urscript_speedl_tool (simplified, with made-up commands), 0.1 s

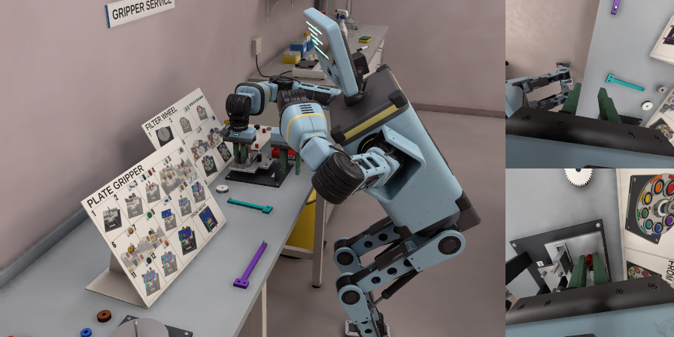R -57 767 1631, 0 100 0, -94 0 34, 13. L 104 656 1323, 0 100 -1, -94 1 34, 32. Base. Camera 828, -1 44 90, 100 1 0

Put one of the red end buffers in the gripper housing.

right: speedl(in_tool([-0.001, 0.000, 0.000, 0.03, 0.08, 0.00]), a=5)
right: rq_move(203)
left: speedl(in_tool([0.000, 0.000, 0.000, 0.00, 0.00, 0.00]), a=5)
left: rq_move(180)
set_base([0.000, 0.000, 0.00])
